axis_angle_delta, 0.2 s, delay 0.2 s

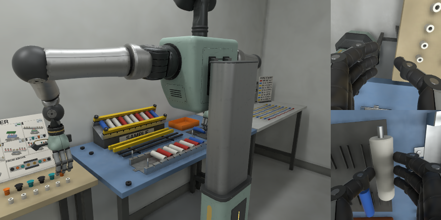R 334 -507 87, 0 -5 -100, 5 100 -5, 26, tips 0 -25 145, 23 19 146, 0 19 147, -23 18 147. L 366 471 130, -6 0 -100, 100 0 -6, 24, tips 0 22 145, 23 -20 147, 0 -20 147, -23 -20 147. Base. Camera -538 745 579, 70 -67 -23, -69 -73 0

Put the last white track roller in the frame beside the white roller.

right position: 0.1 9.2 3.5; rotation: -0.91 0.27 0.32 1.8; gripper: 1.1; thumb: 0.0 1.2 -0.4; index: 0.0 -0.5 -0.1; middle: 0.0 -0.7 -0.2; ring: 0.0 -0.7 -0.2
left position: 0.0 0.1 -0.1; rotation: -0.98 0.18 0.03 0.1; gripper: 2.5; thumb: 0.0 0.0 0.0; index: 0.0 0.0 0.0; middle: 0.0 0.0 0.0; ring: 0.0 0.0 0.0
base: 0.0 0.0 0.0
